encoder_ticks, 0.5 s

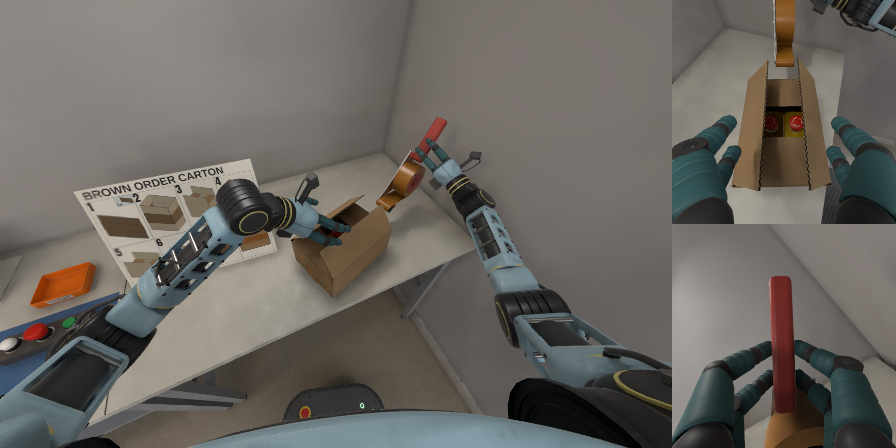R joints 30 28 -4 59 141 -36 21, 712 -344 1109, 89 38 25, 45 -62 -64, 15, tips 18 -16 129, 19 15 130, -19 16 131, -19 -15 131. L joints 39 26 -45 119 46 -77 99, 480 -21 1078, 42 -57 -71, -81 -59 0, 98, tips 18 57 131, 19 -57 131, -19 -57 131, -19 57 131. Torso joints 788. Base. Head -6 50. Camera 133 -10 1484, 64 -7 -77, -10 -99 0
2386,2361,1998,2724,3654,1636,2286,15,18,-16,129,19,15,130,-19,16,131,-19,-15,131,2495,2348,1533,3407,2571,1177,3178,98,18,57,131,19,-57,131,-19,-57,131,-19,57,131,788,0,0,2048,1980,2616

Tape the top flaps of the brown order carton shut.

2384,2354,2002,2723,3657,1639,2291,0,18,10,116,19,-29,95,-19,-28,97,-19,30,94,2493,2348,1532,3408,2569,1179,3178,99,18,57,131,19,-57,131,-19,-57,131,-19,57,130,788,0,0,2048,1980,2616
